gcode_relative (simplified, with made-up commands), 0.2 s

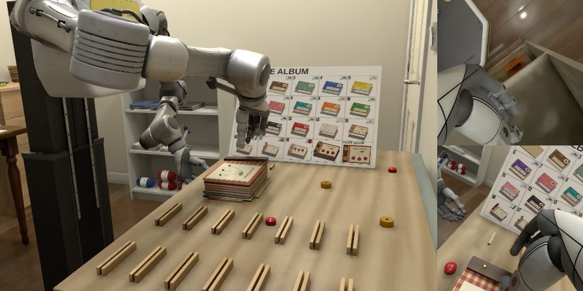R 470 -3 944, -19 3 -98, 2 100 3, 20, tips 16 26 122, 17 76 124, 7 47 79, -11 43 71. L 275 232 752, 94 0 -34, 34 1 94, 14, tips 16 -36 134, 25 -66 136, 6 -66 135, -11 -67 131. Base. Camera 778 -938 1198, -36 90 -25, 93 37 -4

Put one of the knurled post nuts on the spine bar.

T1 G91 G1 X-0.3 Y0.1 Z1.5 A0.0 B0.0 C0.0 S19.7
T1 M100 (middle) 0.0 -0.1 1.2
T2 G91 G1 X0.0 Y0.0 Z0.0 A0.0 B0.0 C0.0 S14.1
